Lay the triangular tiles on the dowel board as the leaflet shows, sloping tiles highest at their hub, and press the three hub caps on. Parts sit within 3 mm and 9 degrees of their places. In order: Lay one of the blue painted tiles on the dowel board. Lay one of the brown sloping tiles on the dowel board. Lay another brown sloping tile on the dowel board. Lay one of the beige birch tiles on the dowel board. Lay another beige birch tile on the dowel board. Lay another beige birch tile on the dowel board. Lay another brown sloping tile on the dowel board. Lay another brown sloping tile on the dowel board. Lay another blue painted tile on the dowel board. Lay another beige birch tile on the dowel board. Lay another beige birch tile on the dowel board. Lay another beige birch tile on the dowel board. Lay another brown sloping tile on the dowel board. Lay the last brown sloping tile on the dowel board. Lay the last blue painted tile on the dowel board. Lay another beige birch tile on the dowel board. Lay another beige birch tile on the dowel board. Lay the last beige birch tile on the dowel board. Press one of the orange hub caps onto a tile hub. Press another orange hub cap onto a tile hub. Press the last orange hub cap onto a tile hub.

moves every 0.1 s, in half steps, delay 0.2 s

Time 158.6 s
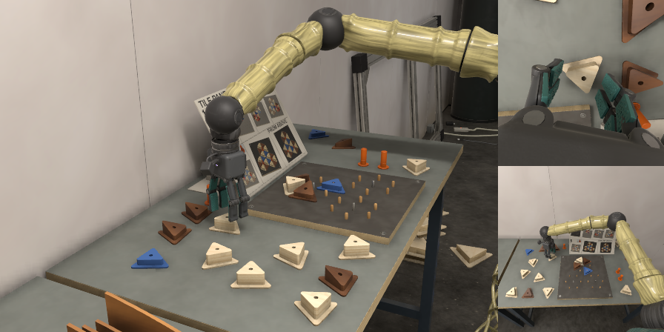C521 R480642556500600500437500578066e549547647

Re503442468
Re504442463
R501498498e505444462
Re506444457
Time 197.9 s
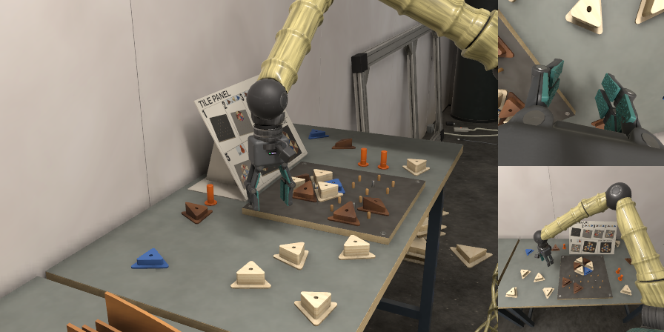C521 R497630538501600500405501469066e556510622

R404502459499490504500
R404502456499488504500
R404500459500488503500
R405502457499490502500
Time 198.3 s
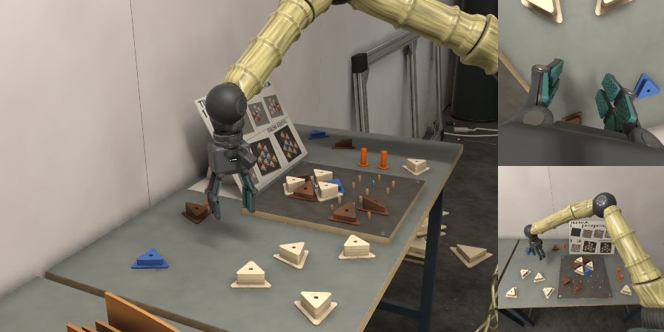C521 R478630531501600500407501462066e549521610

R404504459499490502500e479572426
R410506461500490503500e482576421
R422510464500492503500e490574424
R445512473
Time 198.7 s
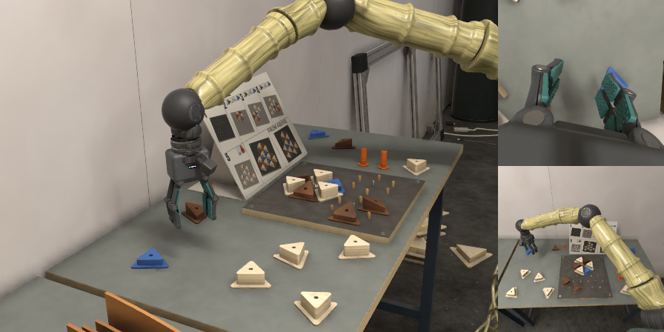C521 R457630522501600500411501454066e544537593

R466514486
R483508493
hold
hold
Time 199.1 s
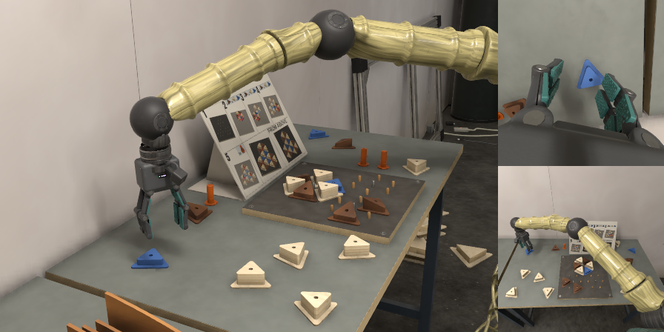C521 R447633517501600500412501452066e543548582

hold
B501500500
B507500500
B517500499
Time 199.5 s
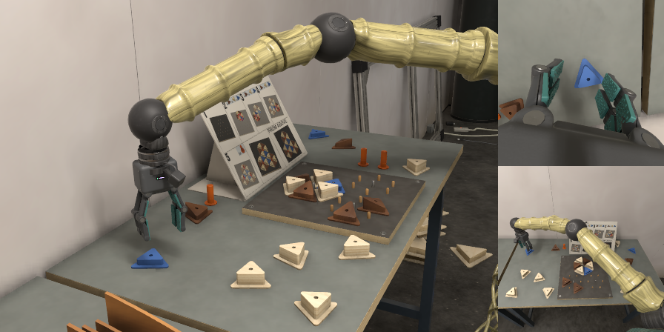C521 R446632517500600500412500452066e543547582

B521500494
B515500489
hold
R509488509
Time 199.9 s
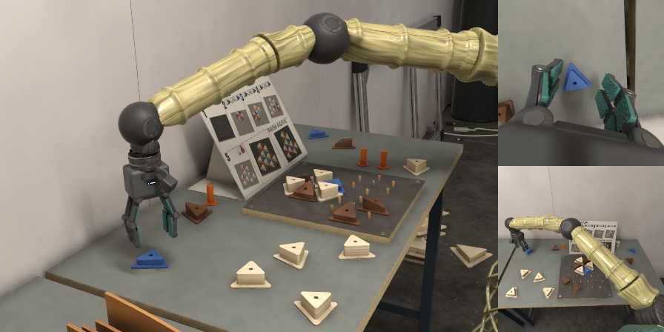C521 R439634510501600500413501451066e536547578

hold
hold
hold
hold
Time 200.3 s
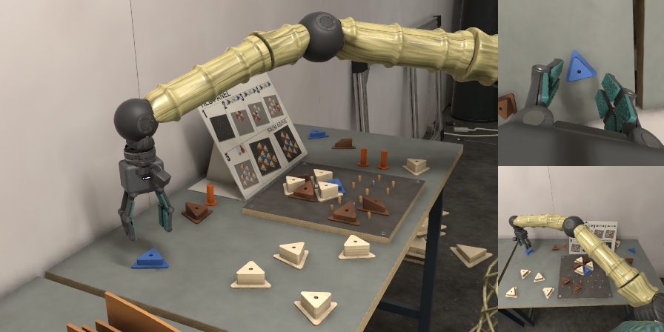C521 R440631515500600499412499453066e537547580

hold
hold
hold
hold
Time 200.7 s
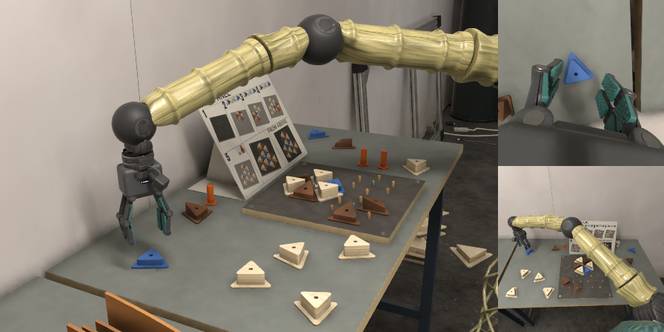C521 R439632514500600500412500452066e536547580

R500534500
R503564500502498501500
R502576497
R500562497
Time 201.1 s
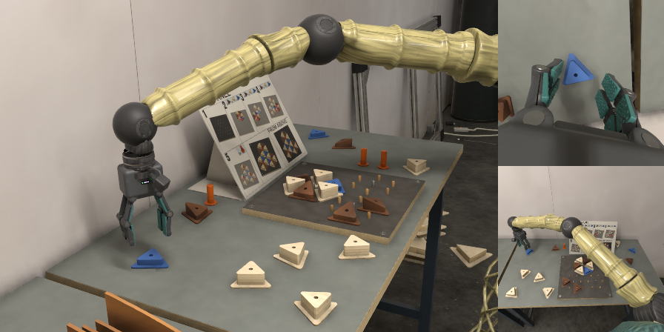C521 R440640514500600500412500452066e536551578

R502542501
R500522500
R501510498
R501502498
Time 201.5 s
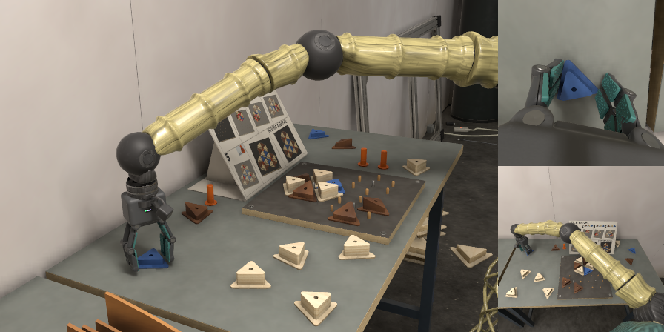C521 R439650514500600501413500451066e536557576

hold
R500498500500500500469
hold
hold
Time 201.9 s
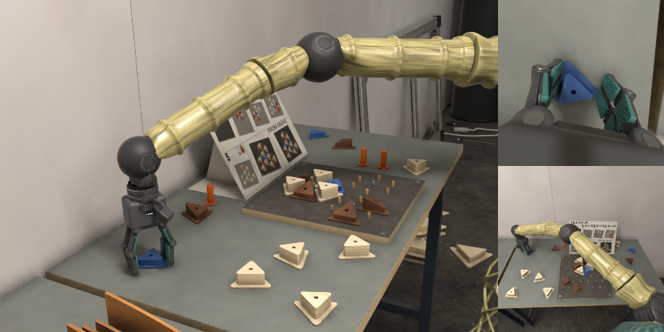C521 R439650513500600501413500451066e536558576

R503500500
hold
hold
hold
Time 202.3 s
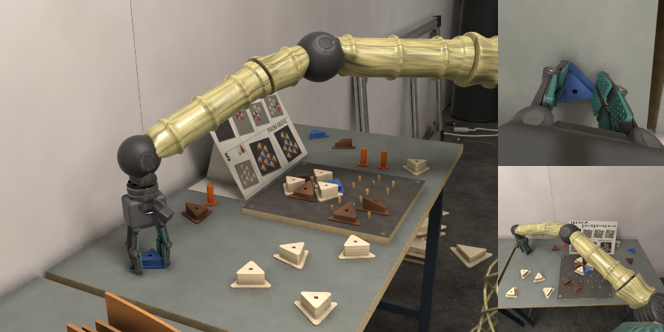C521 R439650513499600500413500451047e536557576

hold
R502478501
R506452502498504499500
R521426512500508500500e503436541
R540416523500510500500
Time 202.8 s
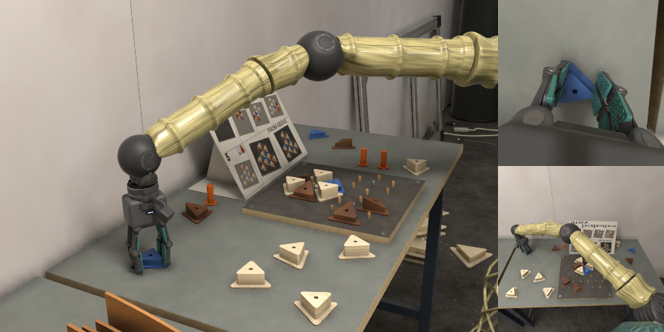C521 R439647513500600500412500452047e536553578

R559426535498510499500
R576448542500510497500
R586472549501510498500
R589486551501510498500e521432584
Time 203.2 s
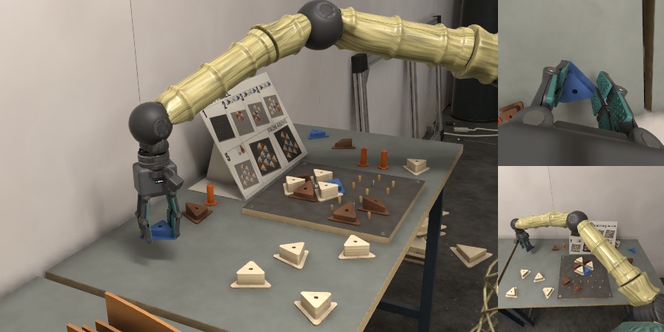C521 R449632519499600500409499458047e538532594

R591494552500510497500
R591498555500510497500
R591500555501510496500
R591498552502510497500e530456565
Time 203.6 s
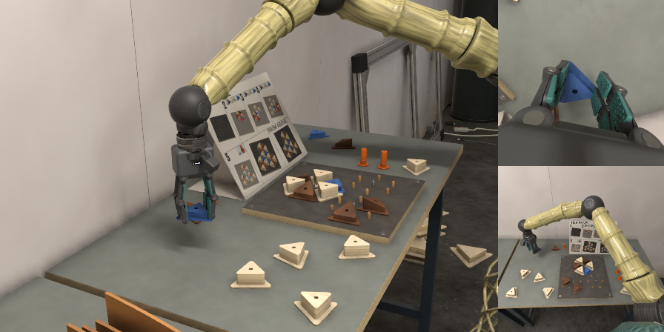C521 R469629531499600500406499465047e544518612

R591498552501510498500e531460564
R591500552501510498500e535458562
R592500550500510497500e535460557
R592498550501510498500e537462555
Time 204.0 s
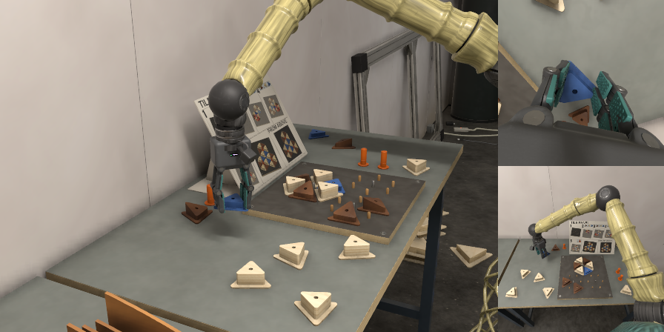C521 R488629542499600500404499473047e551508626

R592498550501510498500e538466554
R591498552501510498500e539466552
R591500552501510498500e540468548
R591500552501512498500e541470546
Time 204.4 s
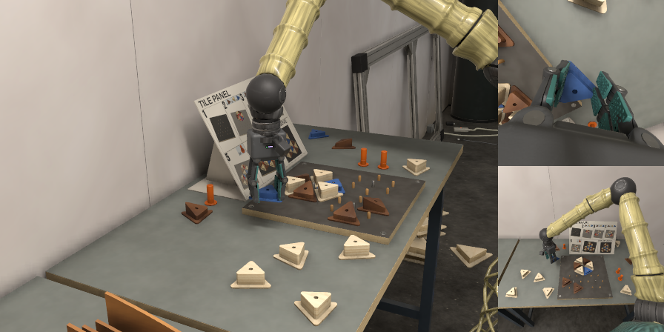C521 R511629555499600500402499481047e560499638

R591500552501512498500
R591500552501510498500
R591508552502510497500e539478542
R587516550502510497500
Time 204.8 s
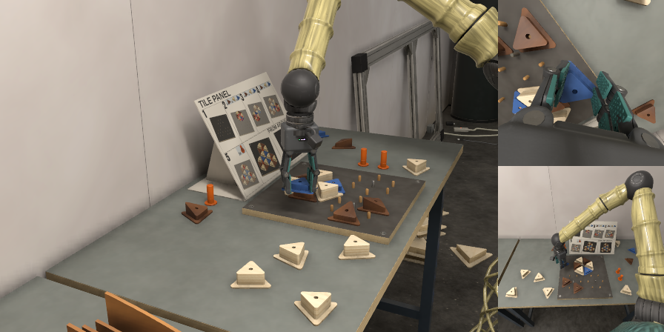C521 R528629565499600500401499489047e570492648

R575530543501510498500
R561542536501508498500e505496506
R537542521e491508499
R517534510500502500500
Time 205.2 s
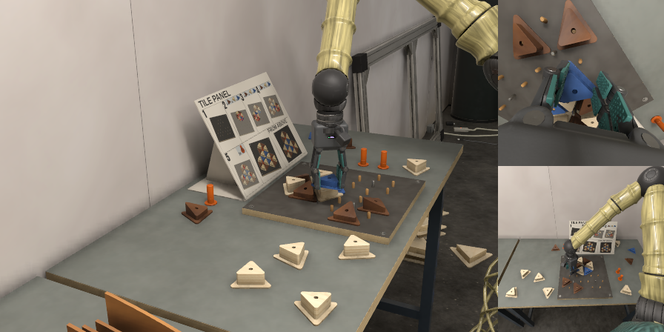C521 R545634576500600500400500496047e574490653

R506518502
R503506500
hold
hold
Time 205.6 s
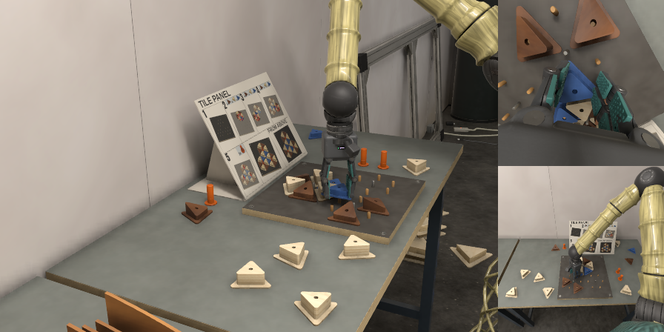C521 R549640578500600500400500498047e573491651

R498498499
hold
R501500498
R502502497
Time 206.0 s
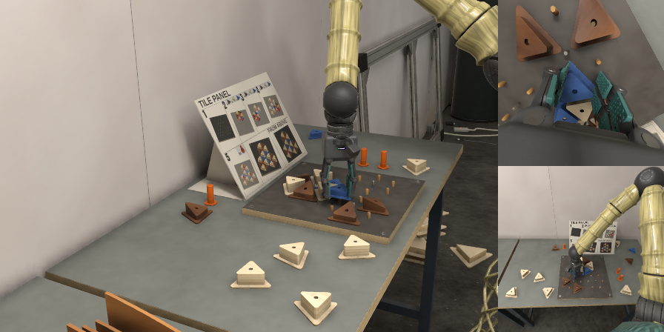C521 R549640578500600500400500497047e573491651

R502506497501500498500
R501512498
R500516500
R500518500
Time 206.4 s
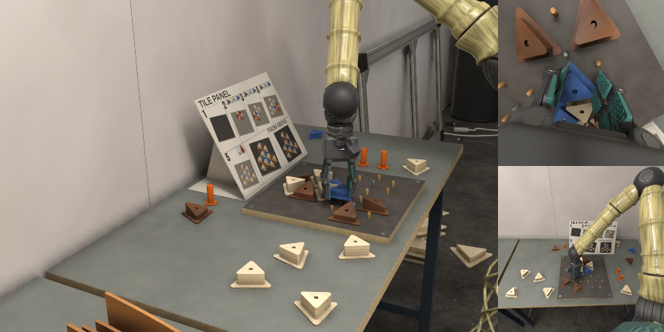C521 R549641577500600501400500497047e571491649

R501516498
R501514498
R500510500
hold
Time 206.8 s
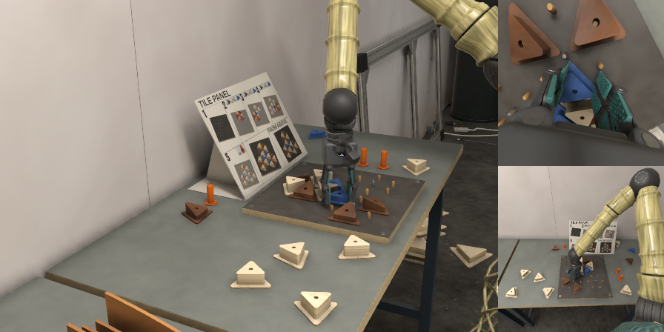C521 R549645577500600501400500497047e569493647

hold
hold
hold
R501500498500500500510
R501500498500500500506
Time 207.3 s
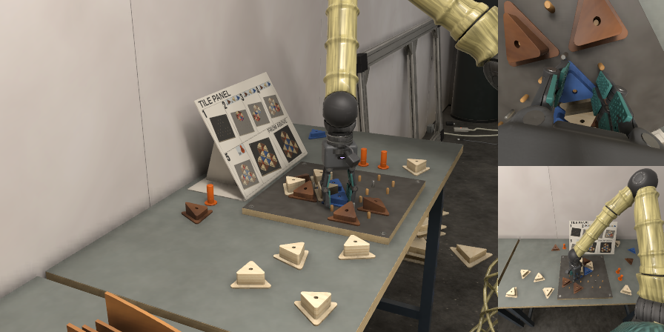C521 R549646577500600501400500498047e569493647

hold
hold
hold
hold
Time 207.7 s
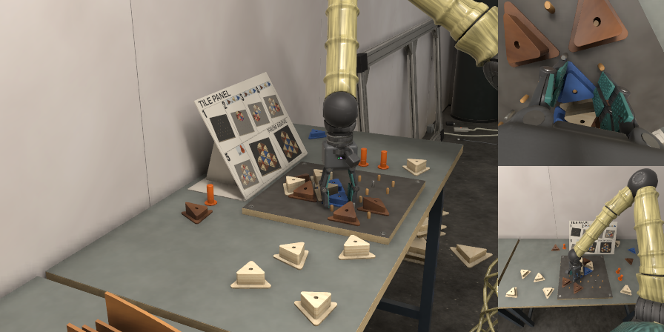C521 R549646577500600500400500498053e568493647

hold
hold
R499500502
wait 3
R503476500e515494520
R502452497e529482528
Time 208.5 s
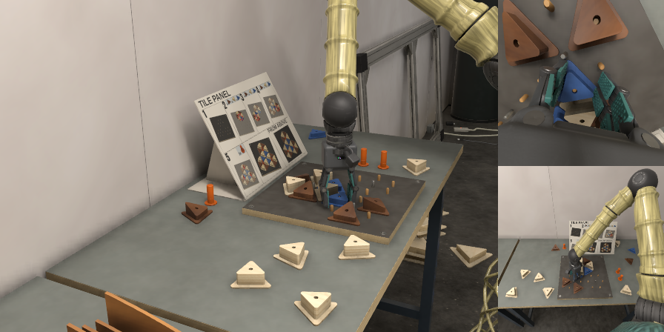C521 R549646578500600500400500498053e568493647

R502438477500508500500e529470508
R502436452500516500513e520466482
R503452426500520500500e503468448
R504474412500522500500e487476422
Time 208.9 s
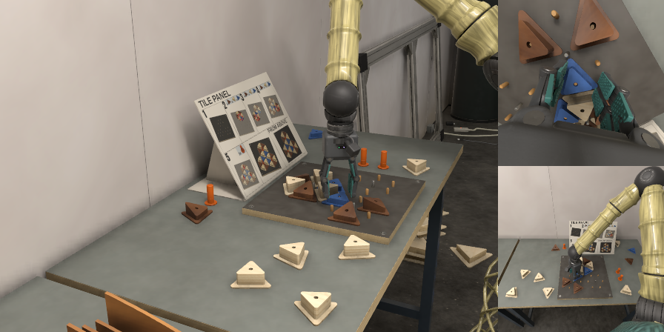C521 R549636574500600500400500502054e574487649

R504488407501524498500e477484408
R506496406500524500500e478488403
R505500403500522500500
R505504403498522499500
